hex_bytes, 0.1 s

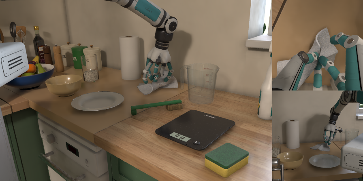R 66 323 1101, -22 96 15, -45 -24 86, 3, tips 0 -9 147, 53 -17 147, 7 7 147, -6 8 147, -52 -17 146. Camera 390, -2 32 95, 100 5 0

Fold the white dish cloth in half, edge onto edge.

81E87F7E2879835817FFF800800800800800800800800800800800800800800800
